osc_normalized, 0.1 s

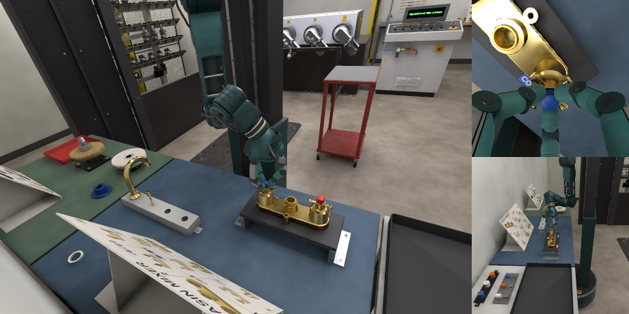R 169 224 156, 1 1 -100, 46 -89 0, 14, tips 0 -14 152, 12 7 152, -15 9 151. Base. Camera 584 503 568, -62 -56 -54, -62 78 -10

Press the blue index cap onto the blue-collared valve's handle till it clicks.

[0.000, -0.001, 0.009, 0.000, 0.000, 0.000, 1.00, 0.000, 0.000, 0.000, 0.000, 0.000, 0.000, 0.000, 0.000, 0.000, 0.000, 0.000, 0.000]
